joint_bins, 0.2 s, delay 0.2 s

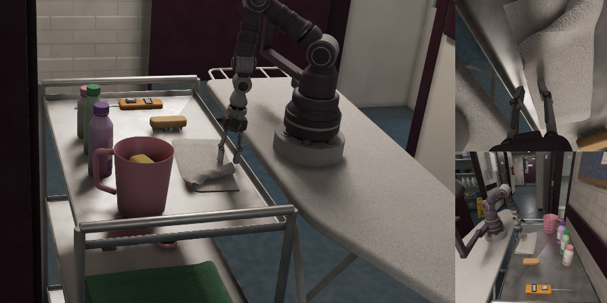R joints 31 53 29 131 22 -5 -96, 191 -28 866, 7 -1 -100, 99 -12 7, 26. Camera 759 1489 1677, -31 -84 -44, -95 30 9

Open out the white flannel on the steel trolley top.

127 129 128 126 128 129 128 54
